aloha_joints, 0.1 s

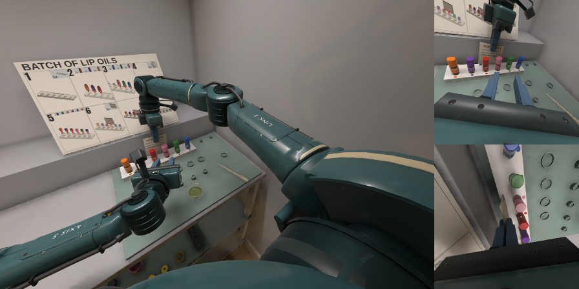R joints 95 12 -98 36 105 -87 116, 640 -146 109, 0 12 -99, -100 5 0, 2. L joints 68 11 -90 114 -2 -77 -100, 464 -122 127, 84 -45 -31, -47 -88 0, 32. Torso joints 335. Base. Head -37 38. Camera 98 -52 456, 63 -48 -61, -61 -79 0
[1.184, 0.187, -1.575, 1.991, -0.034, -1.342, -1.738, 0.29, 1.656, 0.210, -1.711, 0.631, 1.829, -1.514, 2.029, 0.02, 0.335, 0.000, 0.000, 0.000, -0.654, 0.659]

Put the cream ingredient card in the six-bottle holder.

[1.184, 0.187, -1.575, 1.991, -0.034, -1.342, -1.738, 0.29, 1.655, 0.233, -1.712, 0.670, 1.824, -1.503, 2.044, 0.00, 0.335, 0.000, 0.000, 0.000, -0.652, 0.659]
